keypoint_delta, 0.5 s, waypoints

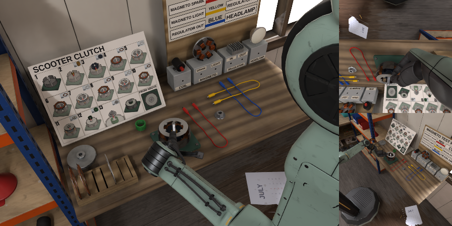R -38 771 628, 14 19 97, -22 96 -15, 0, tips 20 49 148, 23 63 150, 8 54 76, -14 52 68. Camera 856, -4 72 69, 100 6 0

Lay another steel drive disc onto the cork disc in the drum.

R493504503513505496512505496t504515495i502485494m500499500r500500500
